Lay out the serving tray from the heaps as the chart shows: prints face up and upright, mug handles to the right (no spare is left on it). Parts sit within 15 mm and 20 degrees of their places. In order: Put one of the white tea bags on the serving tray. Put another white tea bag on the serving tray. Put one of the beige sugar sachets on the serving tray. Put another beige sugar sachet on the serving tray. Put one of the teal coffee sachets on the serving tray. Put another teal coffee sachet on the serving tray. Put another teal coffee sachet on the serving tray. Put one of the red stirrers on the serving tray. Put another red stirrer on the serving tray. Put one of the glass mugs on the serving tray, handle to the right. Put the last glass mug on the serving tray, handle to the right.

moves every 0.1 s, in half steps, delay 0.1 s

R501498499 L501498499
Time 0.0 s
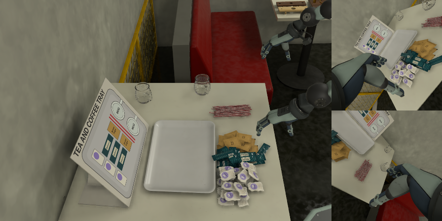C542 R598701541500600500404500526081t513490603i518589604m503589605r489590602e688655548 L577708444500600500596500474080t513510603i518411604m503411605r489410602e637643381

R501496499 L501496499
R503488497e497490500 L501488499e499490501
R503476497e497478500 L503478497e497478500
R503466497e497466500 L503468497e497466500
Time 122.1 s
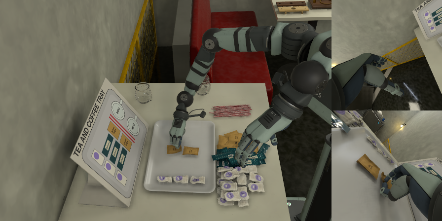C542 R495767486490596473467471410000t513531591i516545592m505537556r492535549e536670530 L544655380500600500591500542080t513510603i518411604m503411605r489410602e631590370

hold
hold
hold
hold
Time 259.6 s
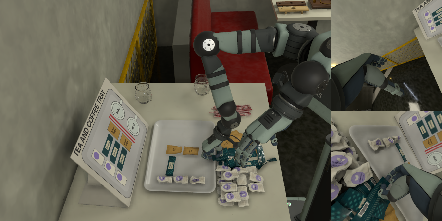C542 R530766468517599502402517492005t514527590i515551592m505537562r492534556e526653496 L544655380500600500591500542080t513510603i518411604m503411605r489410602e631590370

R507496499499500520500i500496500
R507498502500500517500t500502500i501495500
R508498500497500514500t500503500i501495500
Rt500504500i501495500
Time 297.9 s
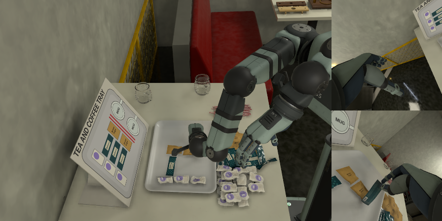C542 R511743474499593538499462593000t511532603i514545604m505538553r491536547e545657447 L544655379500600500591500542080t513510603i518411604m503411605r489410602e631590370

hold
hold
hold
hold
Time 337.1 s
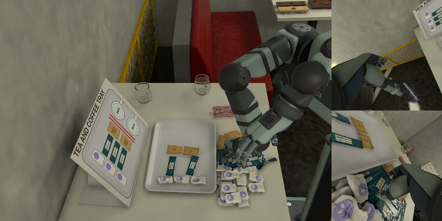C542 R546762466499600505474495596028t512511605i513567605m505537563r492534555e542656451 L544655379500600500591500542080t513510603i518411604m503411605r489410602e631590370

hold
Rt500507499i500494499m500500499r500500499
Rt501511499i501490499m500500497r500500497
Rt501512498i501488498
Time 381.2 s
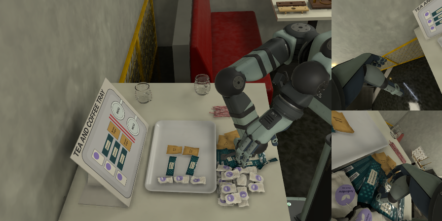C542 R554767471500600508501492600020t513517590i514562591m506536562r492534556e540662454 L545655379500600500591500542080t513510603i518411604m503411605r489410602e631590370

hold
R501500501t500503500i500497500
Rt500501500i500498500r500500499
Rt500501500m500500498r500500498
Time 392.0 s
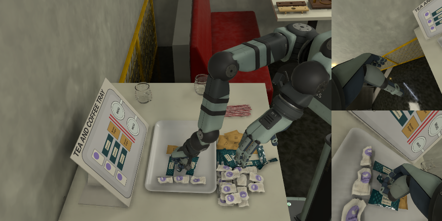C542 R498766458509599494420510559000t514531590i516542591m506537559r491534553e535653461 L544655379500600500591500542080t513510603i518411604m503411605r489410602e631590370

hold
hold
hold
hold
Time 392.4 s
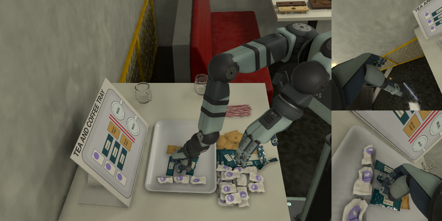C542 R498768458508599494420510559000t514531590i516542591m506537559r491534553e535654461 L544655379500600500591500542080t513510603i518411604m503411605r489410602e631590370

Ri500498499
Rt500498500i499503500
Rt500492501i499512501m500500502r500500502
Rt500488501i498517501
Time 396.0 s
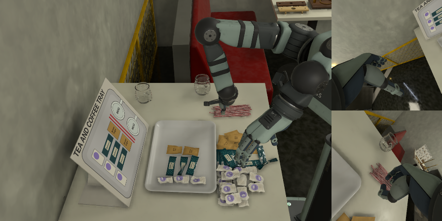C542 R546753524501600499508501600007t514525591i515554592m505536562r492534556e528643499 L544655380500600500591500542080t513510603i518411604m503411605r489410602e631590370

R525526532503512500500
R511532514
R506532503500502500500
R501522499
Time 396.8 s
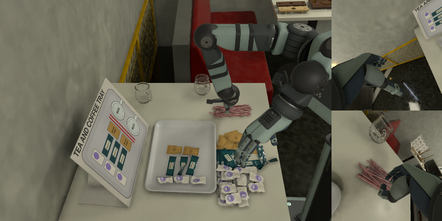C542 R551762532500600500520500598007t514525591i515554592m505536562r492534556e527652505 L544655380500600500591500542080t513510603i518411604m503411605r489410602e631590370

hold
hold
hold
hold
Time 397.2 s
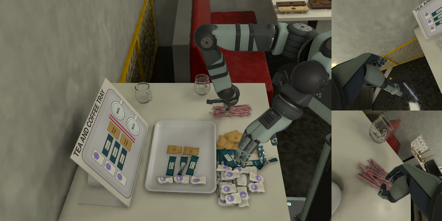C542 R551762532500600500520500598007t514525591i515554592m505536562r492534556e527652505 L544655380500600500591500542080t513510603i518411604m503411605r489410602e631590370

hold
hold
hold
hold
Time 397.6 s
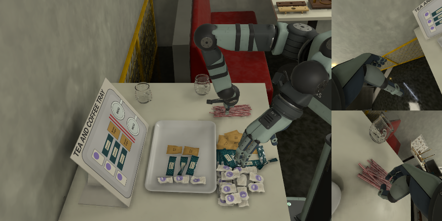C542 R551762532500600500520500598007t514525591i515554592m505536562r492534556e527652505 L544655380500600500591500542080t513510603i518411604m503411605r489410602e631590370

hold
hold
hold
hold
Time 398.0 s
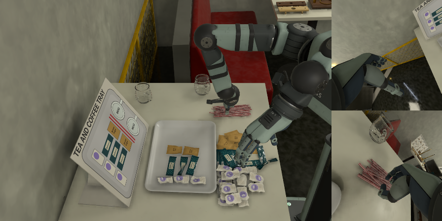C542 R551762532500600500520500598007t514525591i515554592m505536562r492534556e527652505 L544655380500600500591500542080t513510603i518411604m503411605r489410602e631590370

hold
hold
hold
hold
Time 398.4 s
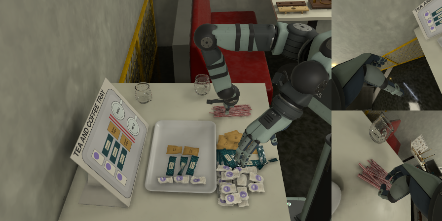C542 R551762532500600500520500598007t514525591i515554592m505536562r492534556e527652505 L544655380500600500591500542080t513510603i518411604m503411605r489410602e631590370

hold
hold
hold
hold
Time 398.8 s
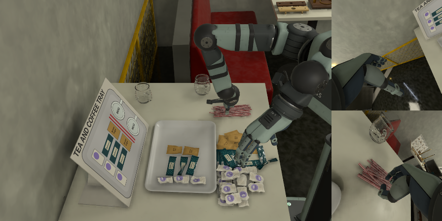C542 R551762532500600500520500598007t514525591i515554592m505536562r492534556e527652505 L544655380500600500591500542080t513510603i518411604m503411605r489410602e631590370

hold
hold
hold
hold
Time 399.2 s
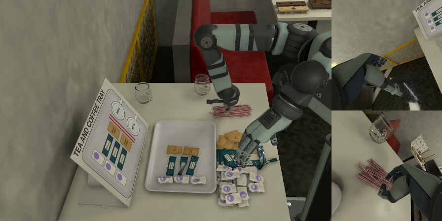C542 R551762532500600500520500598007t514525591i515554592m505536562r492534556e527652505 L544655380500600500591500542080t513510603i518411604m503411605r489410602e631590370

hold
hold
hold
hold
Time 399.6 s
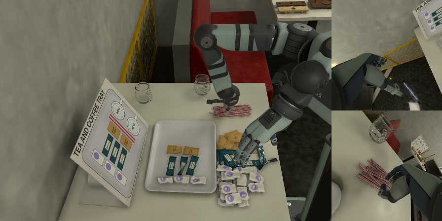C542 R551762532500600500520500598007t514525591i515554592m505536562r492534556e527652505 L544655380500600500591500542080t513510603i518411604m503411605r489410602e631590370

hold
hold
hold
hold
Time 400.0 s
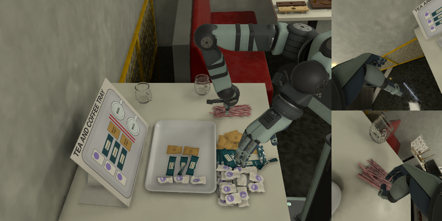C542 R551762532500600500520500598007t514525591i515554592m505536562r492534556e527652505 L544655380500600500591500542080t513510603i518411604m503411605r489410602e631590370

hold
hold
R503510500
R503522500
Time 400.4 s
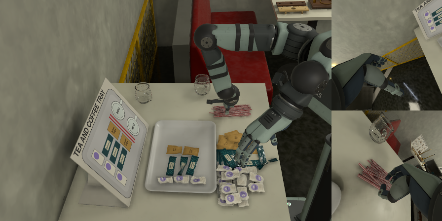C542 R551762532500600500520500598007t514525591i515554592m505536562r492534556e527652505 L544655380500600500591500542080t513510603i518411604m503411605r489410602e631590370

R503522500
R503518500
R503516500
R501514499
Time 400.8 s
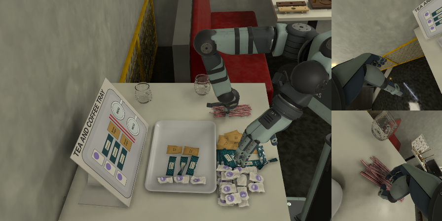C542 R552767532500600500520500598007t514525591i515554592m505536562r492534556e527657504 L544655380500600500591500542080t513510603i518411604m503411605r489410602e631590370

R501508499
hold
Rt500503500i500498502
Rt500505500i500497502
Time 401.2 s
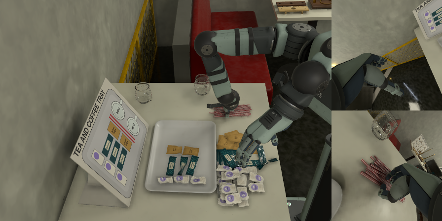C542 R552768533500600501520499598007t514525591i515553590m505536562r492534556e527658504 L545655379500600500591500542080t513510603i518411604m503411605r489410602e631590370

hold
Ri500497502
Rt500502500i500497502
Rt500503500i500497502
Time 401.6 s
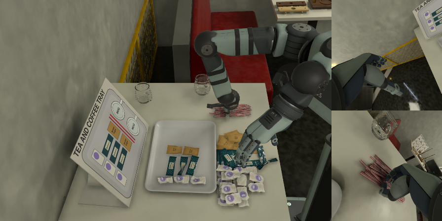C542 R552768533500600501520499598000t514530591i516548590m505536562r492534556e527658504 L545655379500600500591500542080t513510603i518411604m503411605r489410602e631590370

Rt500503500i500497502
Rt500504500i500497502
Rt500504499i500497501
Rt500500499i499502501
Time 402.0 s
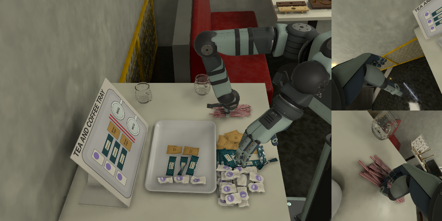C542 R552768533500600501520499598000t514533591i516543590m505536562r492534556e527658504 L545655379500600500591500542080t513510603i518411604m503411605r489410602e631590370

Rt501503498i500499500m500500499r500500499
Rt501505497i500498500m500500497r500500497
R502502496
R500496492m500500497
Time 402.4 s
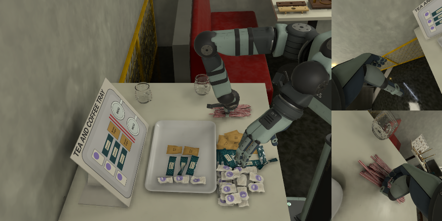C542 R552768532500600500520500598000t514533590i516543589m505536561r492534554e527658504 L544655379500600500591500542080t513510603i518411604m503411605r489410602e631590370

R498492483m500500497r500500498
R496490476r500500498
R498488472m500500497r500500498
R498484472r500500498
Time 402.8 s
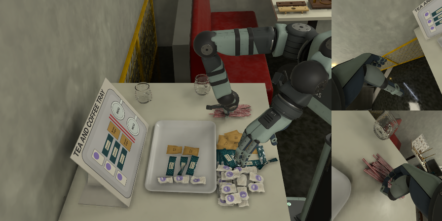C542 R551766528500600500520500598000t514534590i516543591m506537557r492534551e526657501 L544655380500600500591500542080t513510603i518411604m503411605r489410602e631590370

R496474473m500500498r500500498
R498458477m500501498r500501498e502460496
R499452482e504458502
R500458486
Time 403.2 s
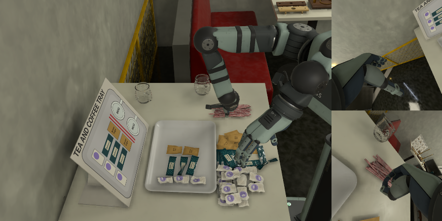C542 R550759523500600500520500598000t514534590i516543591m506537555r492534549e526651499 L544655380500600500591500542080t513510603i518411604m503411605r489410602e631590370

R502472493r500501499
hold
R501498499
hold
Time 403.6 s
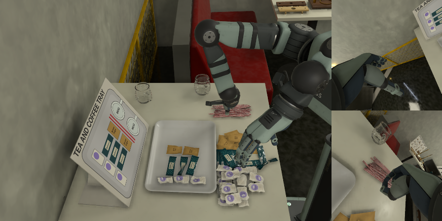C542 R550755521500600500520500598000t514534590i516543591m506538554r492536548e527645499 L544655380500600500591500542080t513510603i518411604m503411605r489410602e631590370

hold
R501498501
R494500506t500503498i500499499r500500501
R483504517t500498499i499504500m500499503r500499503
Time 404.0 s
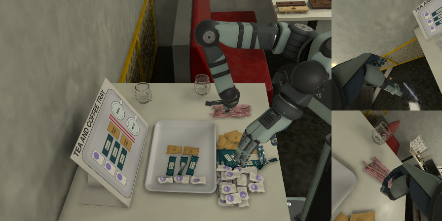C542 R549755521500600500520500598000t514534590i516543591m506538554r492536548e527645499 L544655380500600500591500542080t513510603i518411604m503411605r489410602e631590370

R470510526t500493500i499509501r500499505
R461514532t500491501i498510501m500499507
R457516536i499508501r500499505
R455514537
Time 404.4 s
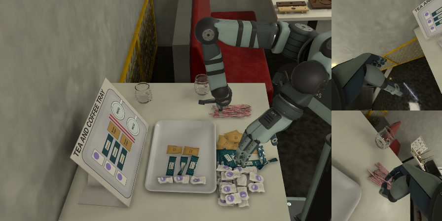C542 R542757527500600500520500598003t514528590i515552592m506536559r492535553e527645503 L544655380500600500591500542080t513510603i518411604m503411605r489410602e631590370

R462518530500498500500i500501500
R474526522m500500501
R486532511
R496530504
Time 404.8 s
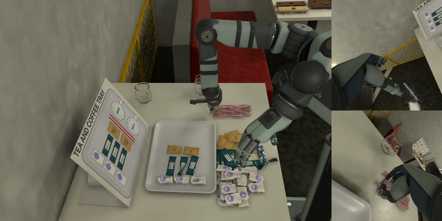C542 R534763534501600500519500598007t514525591i515554592m506536562r492534556e527648507 L544655380500600500591500542080t513510603i518411604m503411605r489410602e631590370

R500526500
R501522499
R503514500
hold
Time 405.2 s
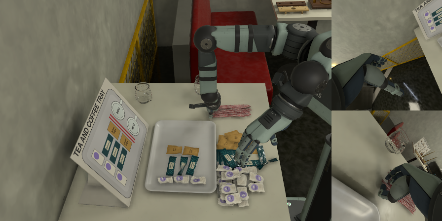C542 R534768534501600500519500598007t514525591i515554592m506536562r492534556e527654506 L544655380500600500591500542080t513510603i518411604m503411605r489410602e631590370

hold
hold
hold
hold
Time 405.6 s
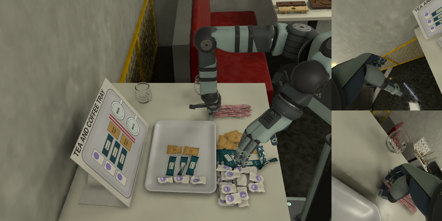C542 R534769534500600500519500598007t514525591i515554592m506536562r492534556e527655506 L544655380500600500591500542080t513510603i518411604m503411605r489410602e631590370

hold
hold
hold
hold
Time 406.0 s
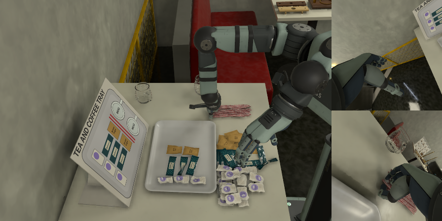C542 R534769534500600500519500598007t514525591i515554592m506536562r492534556e527655506 L544655380500600500591500542080t513510603i518411604m503411605r489410602e631590370

hold
hold
hold
hold
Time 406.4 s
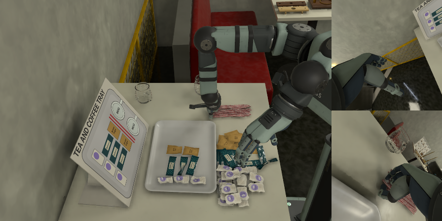C542 R534769534500600500519500598007t514525591i515554592m506536562r492534556e527655506 L544655380500600500591500542080t513510603i518411604m503411605r489410602e631590370

R504500499
R506502497t500502500i500498500
Rt500505500i500495500
hold
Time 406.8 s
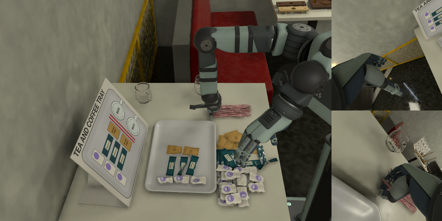C542 R534769534500600500519500598006t514526591i515553592m506536562r492534556e527655506 L544655380500600500591500542080t513510603i518411604m503411605r489410602e631590370

Ri501495500
Rt501502500i501495500
Rt501502500i501495500
Rt500503500i500495500
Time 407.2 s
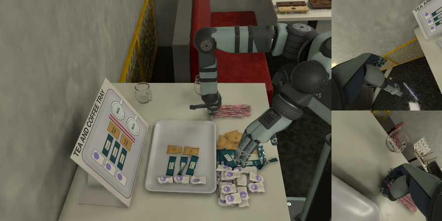C542 R534769534500600500519500598000t514530591i516547592m506536562r492534556e527655505 L544655380500600500591500542080t513510603i518411604m503411605r489410602e631590370

Rt500500499i500499499
Rt500502497i500497497m500500499r500500499
Rt501503497i501497497m500500497r500500497
Rt501505498i501496498
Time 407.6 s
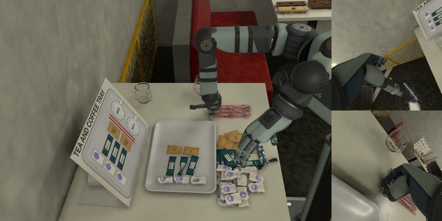C542 R534769534500600500519500598000t514530590i516545591m506536562r492534555e527655505 L544655380500600500591500542080t513510603i518411604m503411605r489410602e631590370

Rt501504499m500500497
Rm500500497r500500498
R502490496r500500498
R500484492m500500497r500500498
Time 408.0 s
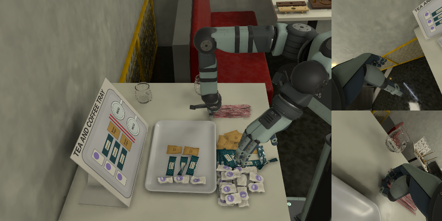C542 R534769534500600500519500598000t515531590i516545591m506536558r492534552e527655505 L544655380500600500591500542080t513510603i518411604m503411605r489410602e631590370

R499486482
R498490472t500504498m500500498r500501498
R498488469
R498480472
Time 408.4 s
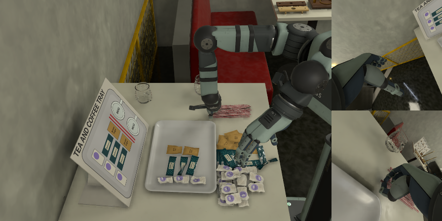C542 R533766529500600500519500598000t515531591i516545591m506536555r492534550e527653503 L544655380500600500591500542080t513510603i518411604m503411605r489410602e631590370

R496466476m500501499r500501499
R500456483
R500456489
R500464492
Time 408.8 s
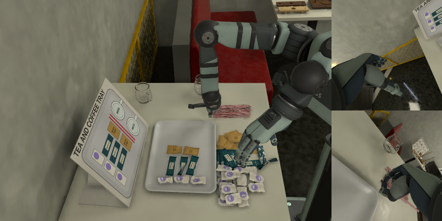C542 R532759525500600500519500598000t515531591i516545591m506537554r492535549e527647501 L544655380500600500591500542080t513510603i518411604m503411605r489410602e631590370

R500480494
hold
hold
R503498500
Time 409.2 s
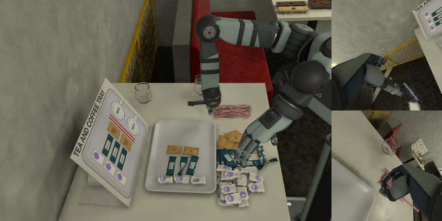C542 R532755524500600500519500598000t515531591i516545591m506537554r492535549e528642501 L544655380500600500591500542080t513510603i518411604m503411605r489410602e631590370

hold
R501498499
R489500491
R472500482500500503500
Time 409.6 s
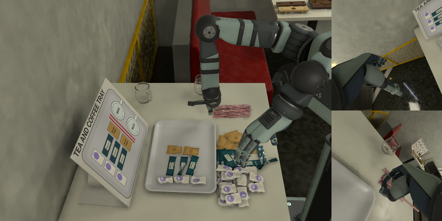C542 R532755523500600500519500598000t515531591i516545591m506537554r492535549e528642501 L544655380500600500591500542080t513510603i518411604m503411605r489410602e631590370

R454500469498498504500
R437500460497498506500
R426502454498498507500
R421502451498498507500
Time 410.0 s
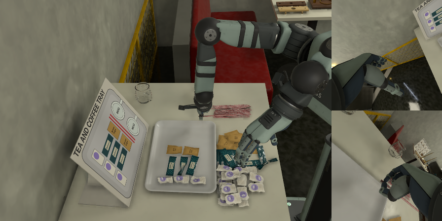C542 R520756516497600499518502598000t515531591i516545591m506537554r492535549e528642497 L544655380500600500591500542080t513510603i518411604m503411605r489410602e631590370

R418500448496498507500
R418500448496498507500
R419500450498498507500
R421500451498498507500
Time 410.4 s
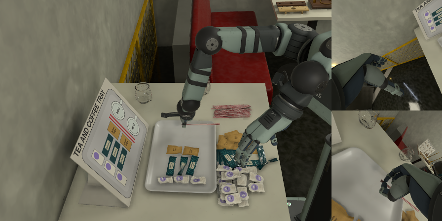C542 R501756505492600497517505599000t515531591i516545591m506537554r492535549e527646489 L544655380500600500591500542080t513510603i518411604m503411605r489410602e631590370

R432506457497498506500
R446514466497498506500
R467528479
R485536490
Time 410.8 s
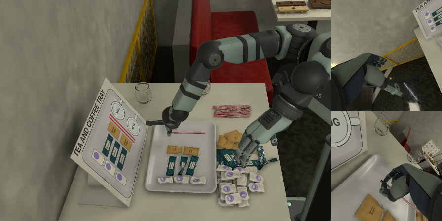C542 R486759497489599495515507599000t515531591i516545591m506537554r492535549e528654481 L544655379500600500591500542080t513510603i518411604m503411605r489410602e631590370

R494538497
R500534500
R503526500500500503500
R503518500
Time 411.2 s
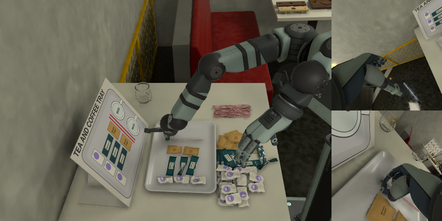C542 R485767496488599495515507599000t515531591i516545591m506537554r492535549e529664478 L544655380500600500591500542080t513510603i518411604m503411605r489410602e631590370

R503508500
R504502502
hold
hold
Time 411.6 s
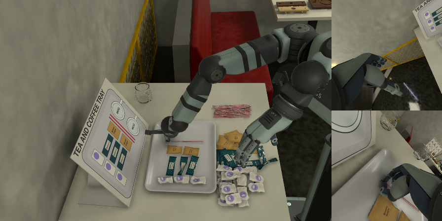C542 R485769496487599495515507599000t515531591i516545592m506537554r492535549e529666478 L544655379500600500591500542080t513510603i518411604m503411605r489410602e631590370

hold
hold
Ri500497499
Rt500502499i500499499
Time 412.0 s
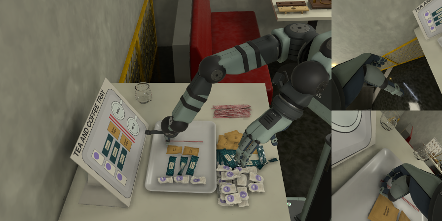C542 R485769496488599495515507599000t515531591i516545592m506537554r492535549e529666478 L544655379500600500591500542080t513510603i518411604m503411605r489410602e631590370

Rt500499500i500500499
Ri500501500
Rt500498500i500501500
Ri500502500
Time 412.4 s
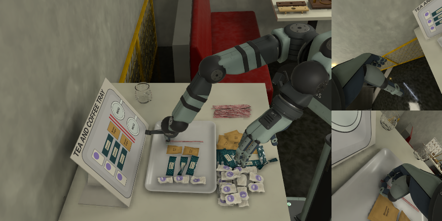C542 R485769496488599495515507599000t515530590i516545591m506537554r492535549e529666478 L544655380500600500591500542080t513510603i518411604m503411605r489410602e631590370

Rt500496500i499506500m500499503r500499502
Ri499506500
Rt500498500m500500505r500499504
hold
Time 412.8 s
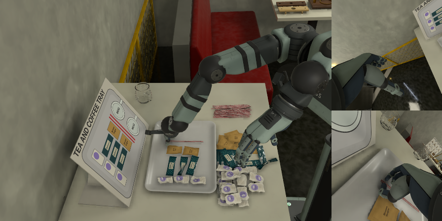C542 R485769496488599495515507599004t514527590i515551591m506536557r492535550e529666478 L544655380500600500591500542080t513510603i518411604m503411605r489410602e631590370

hold
R501484501m500500501r500500501
R501464501
R513448505m500500501r500500501
